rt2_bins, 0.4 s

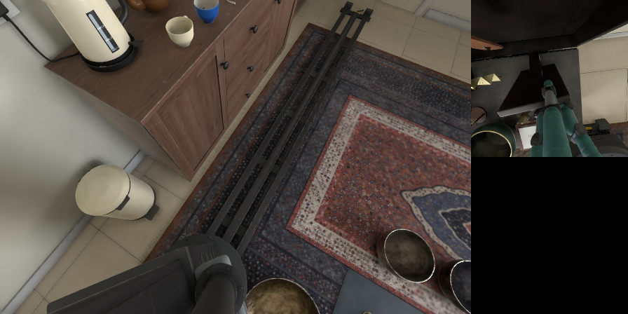R 549 -355 465, 16 -14 -98, -29 -95 9, 20. Base. Camera -139 228 1297, -34 14 -93, 37 93 0

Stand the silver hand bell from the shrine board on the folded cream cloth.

0 133 125 133 149 147 115 255 128 128 128
